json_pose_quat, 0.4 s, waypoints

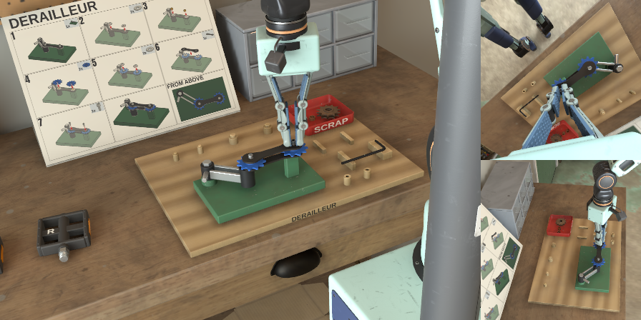R 439 37 994, 0 0 -100, 41 91 0, 7. Base. Camera -425 452 1555, 79 -29 -53, -40 -91 -9
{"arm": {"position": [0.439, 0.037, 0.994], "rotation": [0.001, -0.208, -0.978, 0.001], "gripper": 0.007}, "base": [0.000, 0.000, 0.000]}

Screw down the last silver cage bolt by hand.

{"arm": {"position": [0.438, 0.037, 0.994], "rotation": [0.001, -0.214, -0.977, 0.001], "gripper": 0.000}}
